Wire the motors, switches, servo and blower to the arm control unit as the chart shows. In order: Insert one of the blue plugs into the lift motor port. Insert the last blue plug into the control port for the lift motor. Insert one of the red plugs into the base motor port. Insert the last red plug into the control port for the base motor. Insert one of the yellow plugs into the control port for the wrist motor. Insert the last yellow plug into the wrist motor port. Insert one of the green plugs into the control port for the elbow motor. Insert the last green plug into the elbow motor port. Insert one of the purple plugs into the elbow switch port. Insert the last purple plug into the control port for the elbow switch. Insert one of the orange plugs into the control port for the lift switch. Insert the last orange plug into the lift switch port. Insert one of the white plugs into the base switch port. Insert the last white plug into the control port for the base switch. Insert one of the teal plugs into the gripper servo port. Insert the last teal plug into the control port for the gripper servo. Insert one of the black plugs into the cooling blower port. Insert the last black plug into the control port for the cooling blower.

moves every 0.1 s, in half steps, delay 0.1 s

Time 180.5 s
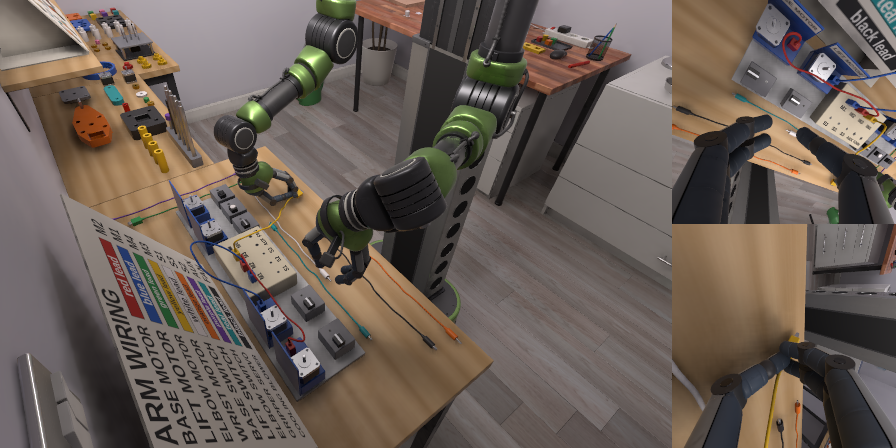C544 R473669454565569531554428544000t500496642i512506644m488506645e500585504 L502631360485598509411482541026t500522645i512479647m488479647e572586421

Rt500489503i500508502
Rm500504501
Rt500499500
hold
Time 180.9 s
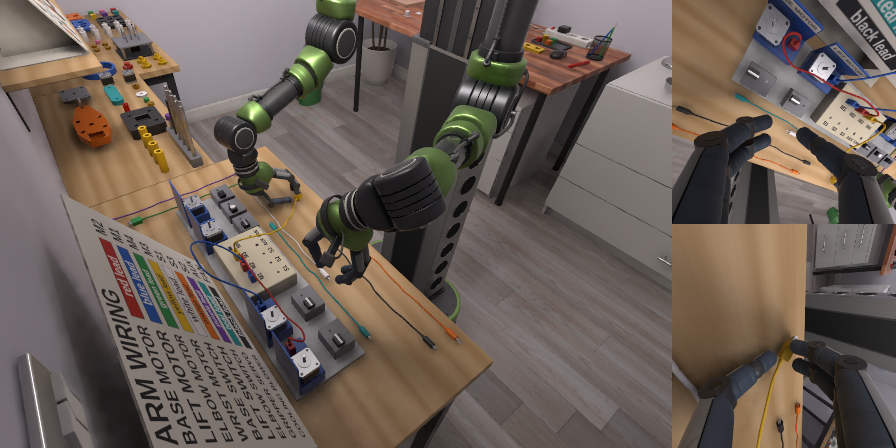C544 R473669454565569531554428544016t500483646i512515646m488516646e500585504 L502631360485598509411482541026t500522645i512479647m488479647e572586421

R498494499
R493488498t500496500i500505500m500504500
R483478493t500495500m500505500
R478468490i500505500
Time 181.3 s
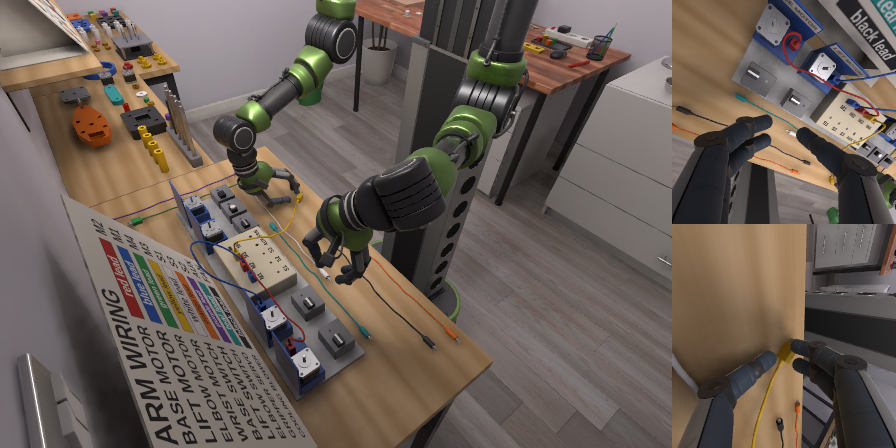C544 R472668454565569531554428544021t500480646i512519647m488519647e500585503 L502631360485598509411482541026t500522645i512479647m488479647e572586421

R476458489503502503500
R476454489506506506500
R485462492516516512500
R497474497525526520500
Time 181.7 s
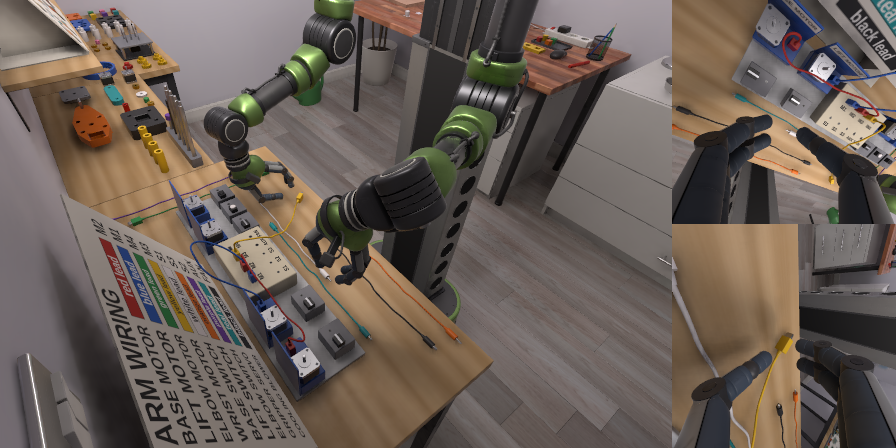C544 R467661452564570531559429539026t500478646i512521647m488521647e498585502 L502631360485598509411482541026t500522645i512479647m488479647e572586421

R507486502533532525500
R509492503536536529500
R509494503538536530500
R509494503538536530500
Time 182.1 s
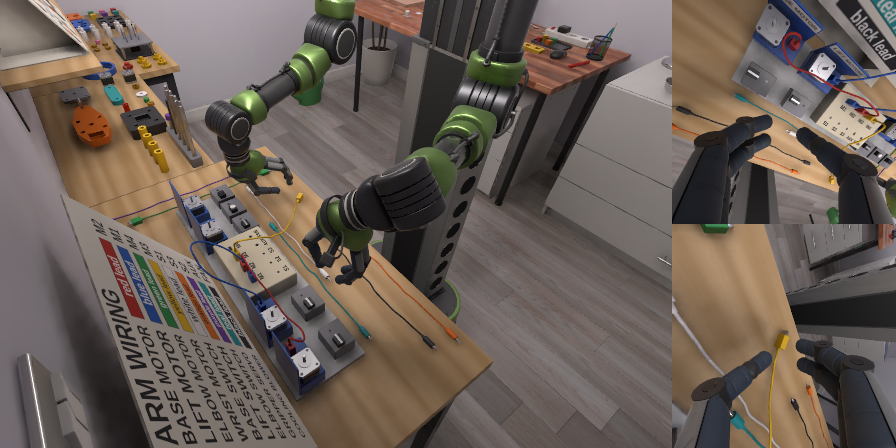C544 R468659452560573533573433514026t500478646i512521647m488521647e500585501 L502631360485598509411482541026t500522645i512479647m488479647e572586421

R509494503538536530500
R510494505538538530500
R509494503538538530500
R509494503538536528500
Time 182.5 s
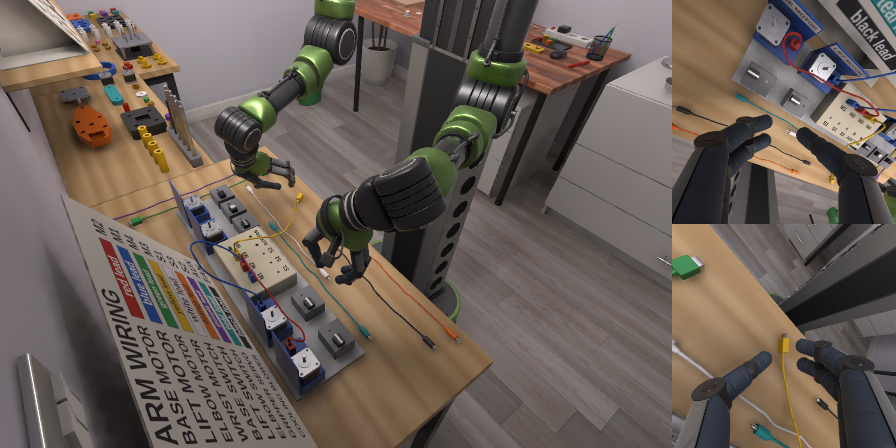C544 R470658453555575538584449481026t500478646i512521647m488521647e499584498 L502631360485598509411482541026t500522645i512479647m488479647e572586421

R509498503535532527500
R509504503530528524500
R507510502522520516500
R503514503511512509500
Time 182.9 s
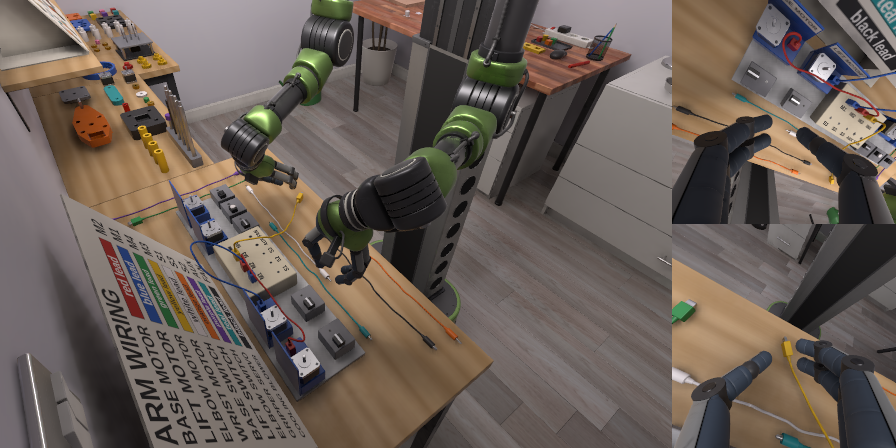C544 R471658453551575543584469455026t500478646i512521647m488521647e497583492 L502631360485598509411482541026t500522645i512479647m488479647e572586421

R501512502
hold
hold
hold
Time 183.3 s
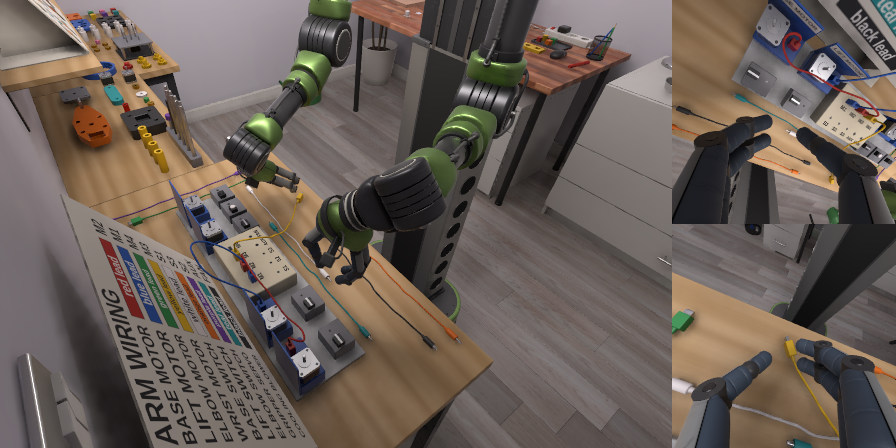C544 R471660453550575544583473451026t500478646i512521647m488521647e497582491 L502631360485598509411482541026t500522645i512479647m488479647e572586421

R512506507500496500500
R524512511500490500500
R539524519500486500500
R542530523500484500500
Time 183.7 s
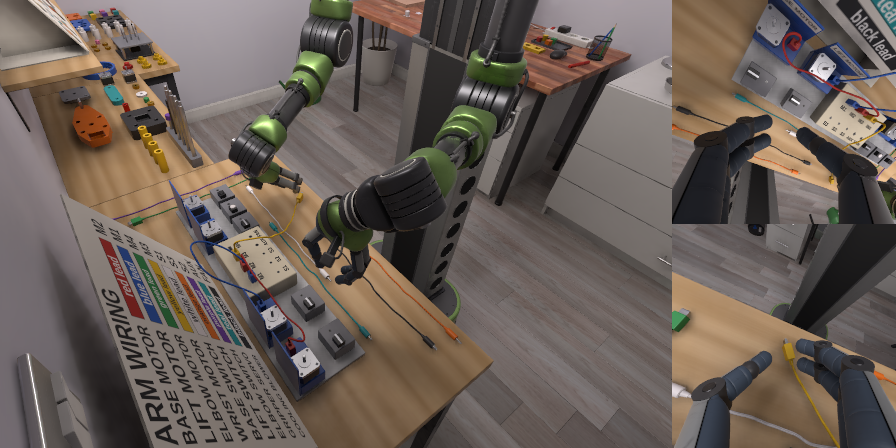C544 R474662454548575546585473455026t500478646i512521647m488521647e498583492 L502631360485598509411482541026t500522645i512479647m488479647e572586421

R534534521499486498500
R517532516
R499522511
R485512507500500500500
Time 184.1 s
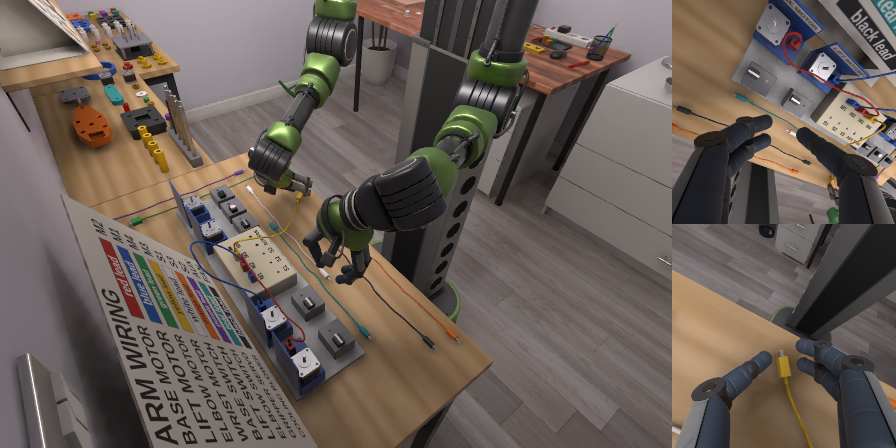C544 R479668457546574549588472461026t500478646i512521647m488521647e500583494 L502631360485598509411482541026t500522645i512479647m488479647e572586421

R478504509
R476500510
R476500510 L501498504
R478500509
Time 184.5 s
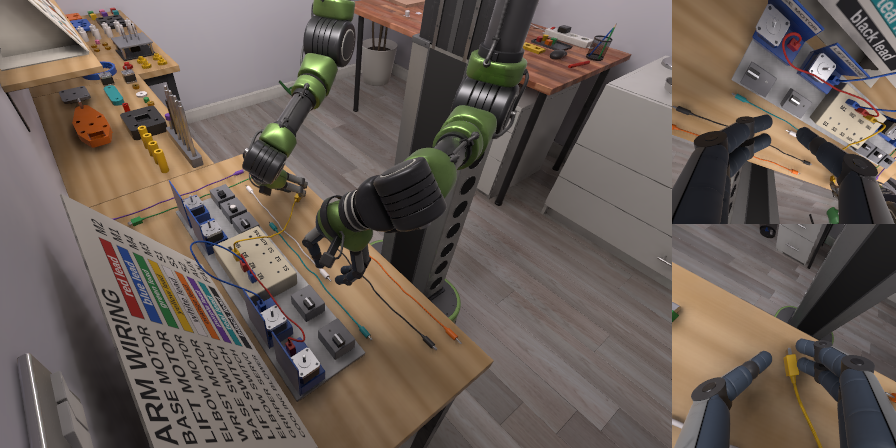C544 R474668458546574549587472460026t500478646i512521647m488521647e499583493 L502631360485598509411482541026t500522645i512479647m488479647e572586421

R481500508
R485500507m500499500
hold
hold
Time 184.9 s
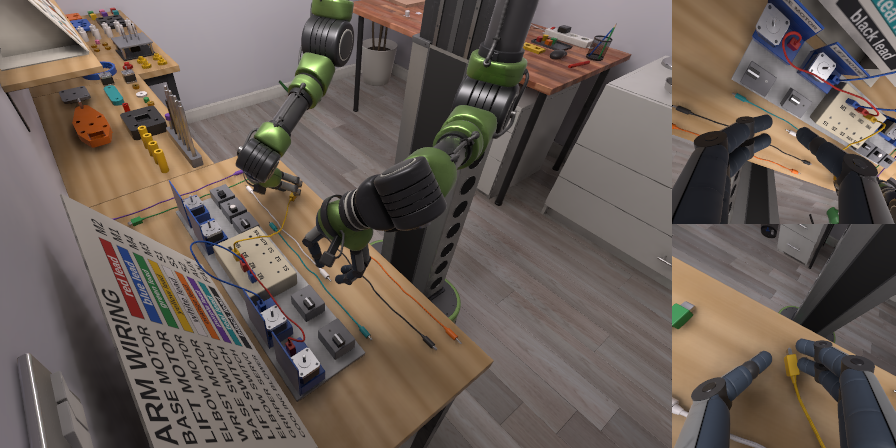C544 R471668459546574549587472460026t500478646i512521647m488522647e498583493 L502631360485598509411482541026t500522645i512479647m488479647e572586421

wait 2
R497496503
R493494504
R489494505m500498500
R487494506m500499500
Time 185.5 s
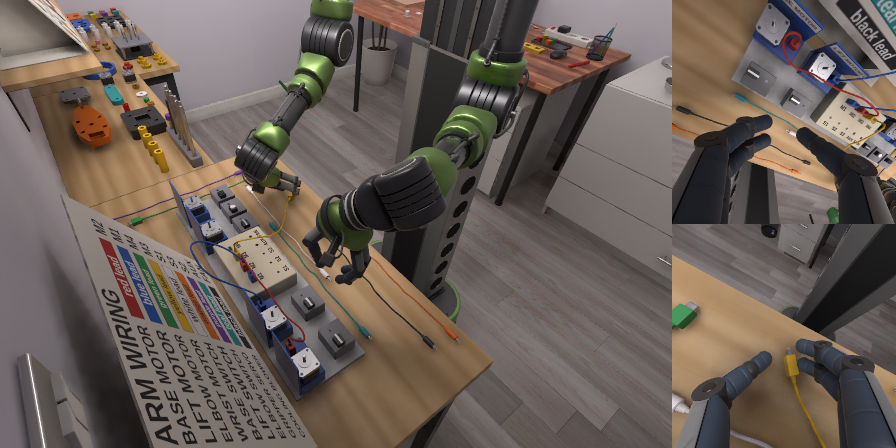C544 R471668460546574549587472460026t500478646i512521647m488521647e498583493 L502631360485598509411482541026t500522645i512479647m488479647e572586421

R487494506
R487496506
R489498505
R489500505
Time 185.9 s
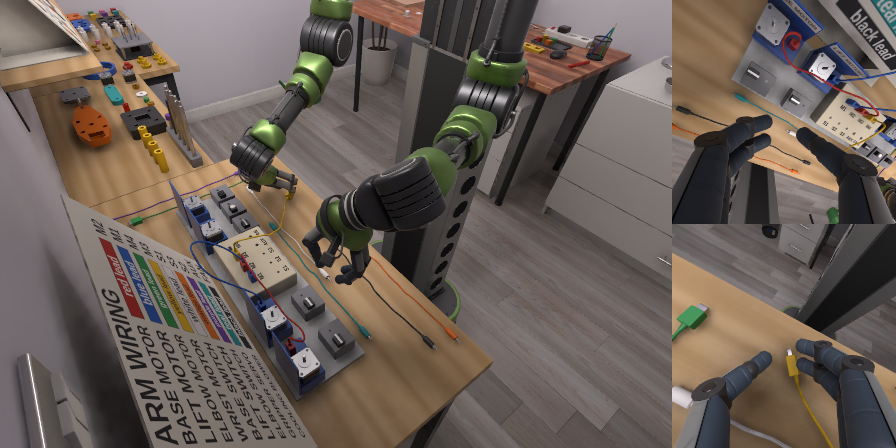C544 R468667461546574549587472460026t500478646i512521647m488521647e497583493 L502631360485598509411482541026t500522645i512479647m488479647e572586421

R489502505
R487504506
R487504506
R489504505m500501500
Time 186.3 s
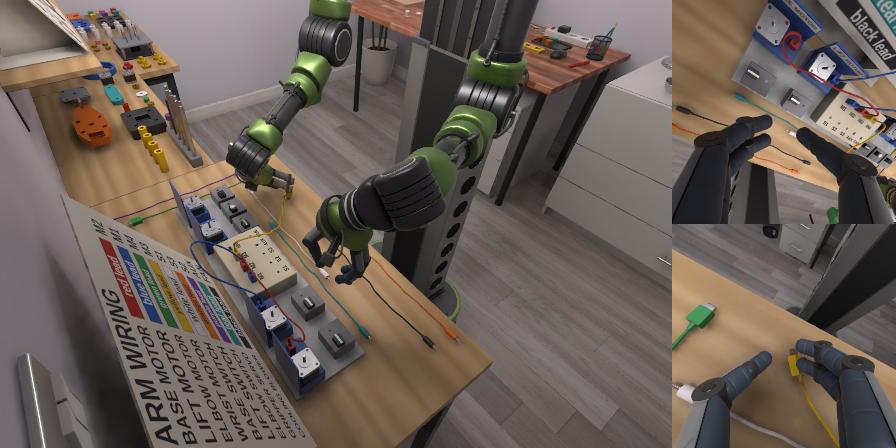C544 R466668461546574549587472461026t500478646i512521647m488520647e496583493 L502631360485598509411482541026t500522645i512479647m488479647e572586421

hold
R497502503
hold
hold
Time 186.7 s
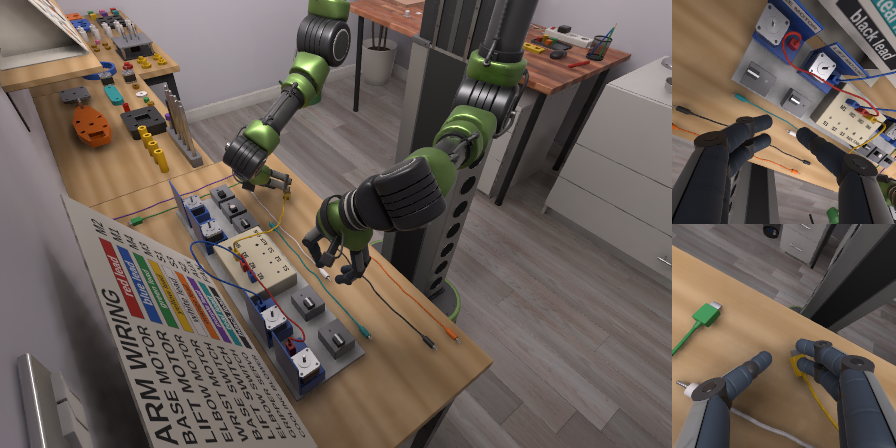C544 R464668462546574549587472460026t500478646i512521647m488521647e496583492 L502631360485598509411482541026t500522645i512479647m488479647e572586421

hold
R502498501
R502492499500498500500
R505484496500494500500
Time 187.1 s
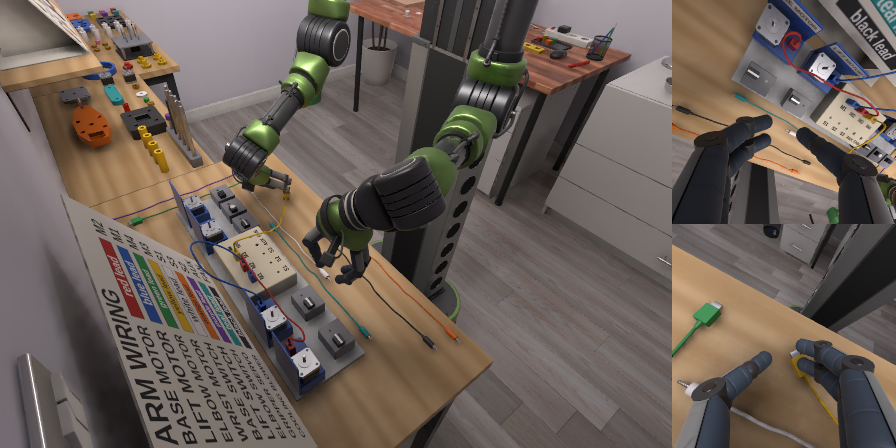C544 R465668461546574549588472461026t500478646i512521647m488521647e496583492 L502631360485598509411482541026t500522645i512479647m488479647e572586421

R511478480500484500500
R517476466501476502500
R519480459501472502500
R518486463500474500500
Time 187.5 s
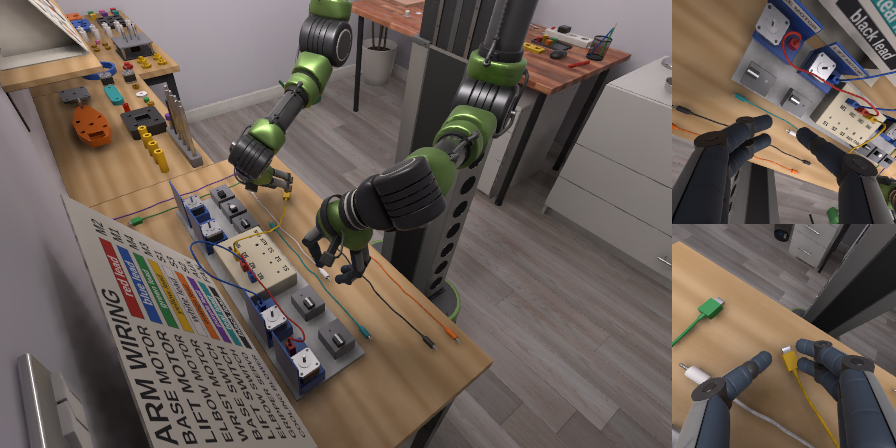C544 R466664456539574555592473472026t500478646i512521647m488521647e497583491 L502631360485598509411482541026t500522645i512479647m488479647e572586421

R512492478
hold
R500498500498498501500
hold
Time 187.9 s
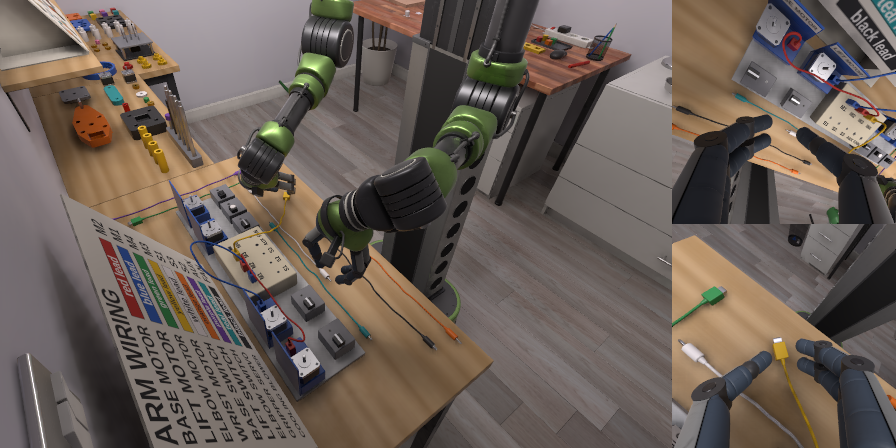C544 R468663453535574557594473479026t500478646i512521647m488521647e498582490 L502631360485598509411482541026t500522645i512479647m488479647e572586421

hold
R503510503500494500500
R506520506500488500500
R506532506500486500500
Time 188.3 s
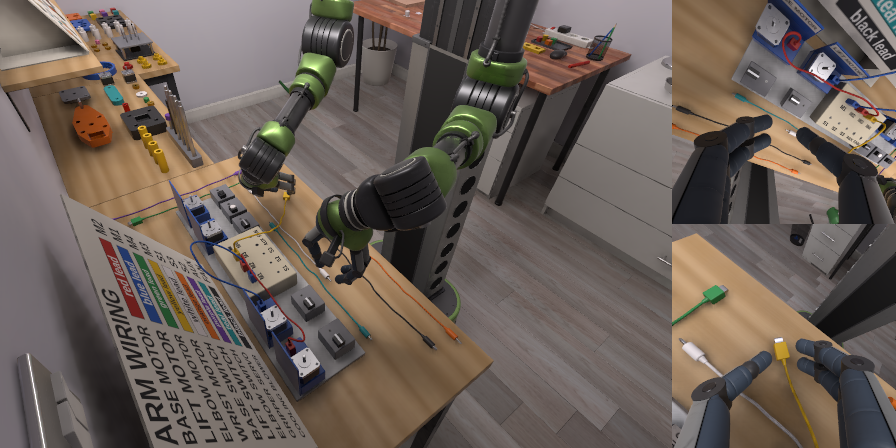C544 R468666454532574559595473483026t500478646i512521647m488521647e498582490 L502631360485598509411482541026t500522645i512479647m488479647e572586421

R505536509500490500500
R504532507500494500500
R504524505
hold
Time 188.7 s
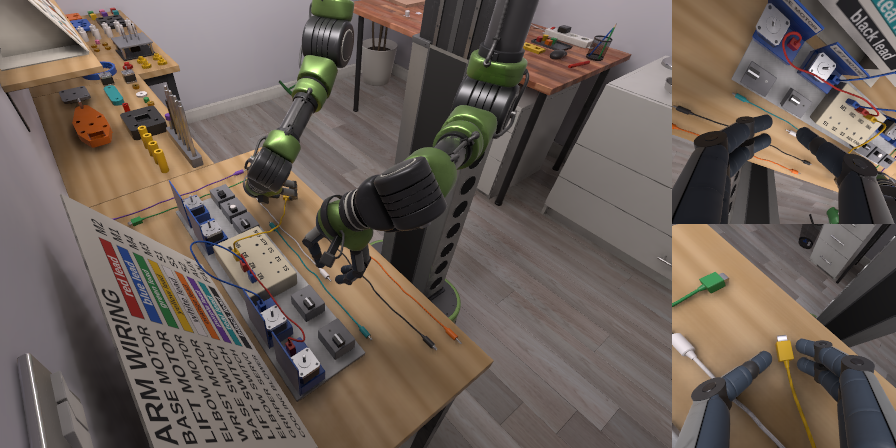C544 R468671455530574561595473487025t500479645i512521647m488521647e498582488 L502631360485598509411482541026t500522645i512479647m488479647e572586421

hold
R503506503498500499500t500504501i500495500m500494500
hold
Ri500495500
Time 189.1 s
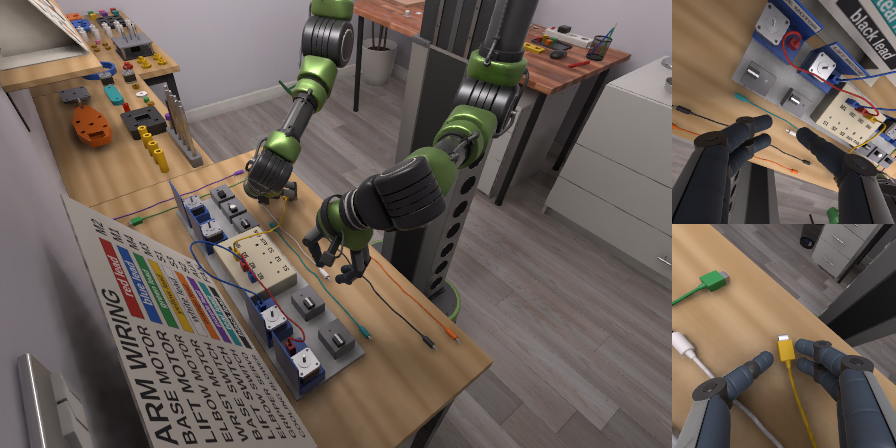C544 R468671455529574560595473487017t500483645i512517647m488517647e498582488 L502631360485598509411482541026t500522645i512479647m488479647e572586421

Rt500504501i500495500m500494500
Rt500504500i500495500m500494500
Rt500505500i500495500m500494500
Rt500505500i500495500m500494500
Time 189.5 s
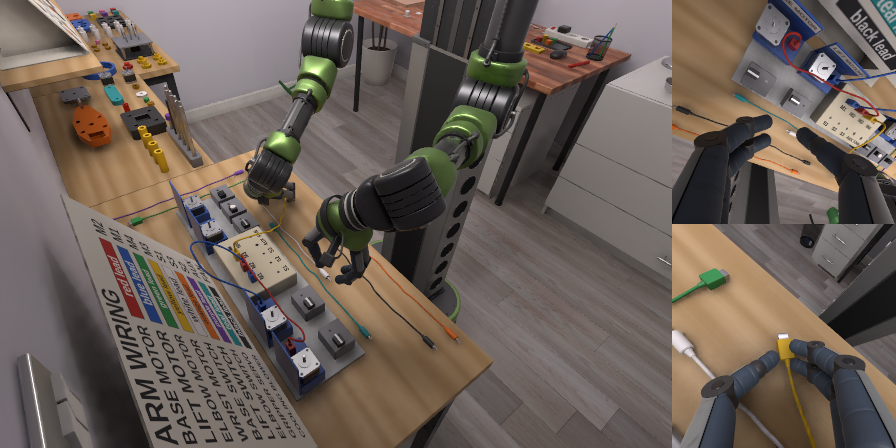C544 R468671455530574560595473487008t500487645i512513647m488513647e498582488 L502631360485598509411482541026t500522645i512479647m488479647e572586421

Rt500499500i500495500m500499499
Ri500495500
Ri500495500
Ri500495500m500499500
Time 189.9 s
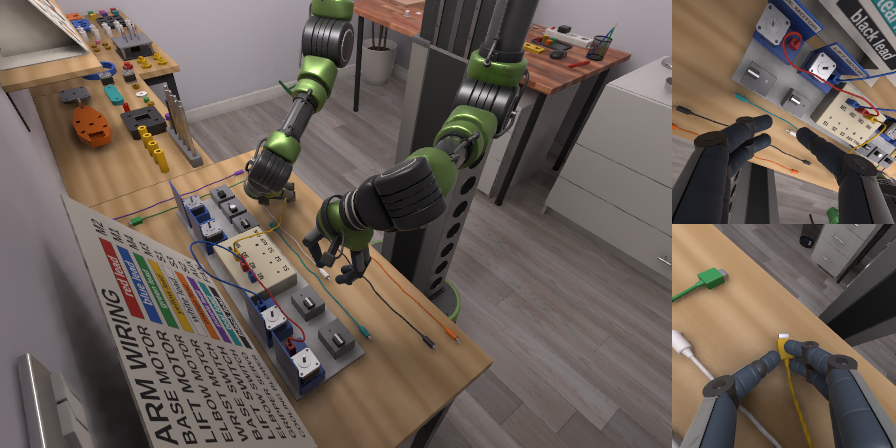C544 R468671455530574560595472487005t500488645i512507647m488512646e498582488 L502631360485598509411482541026t500522645i512479647m488479647e572586421

Ri500494500m500500501
Ri500494499
Rt500504499i500495498m500497499
Rt500514494i500488494m500488495
Rt500523488i500481489m500481491
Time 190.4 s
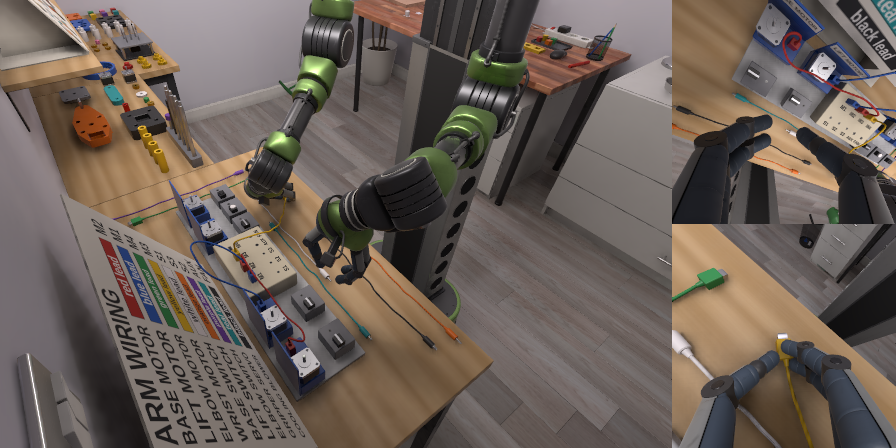C544 R469671455530574560595472487004t500487645i512505647m488512647e498582488 L502631360485598509411482541026t500522645i512479647m488479647e572586421

Rt500525486i500480489m500479490
hold
Ri500488493m500478489
Rt500520489i500489494
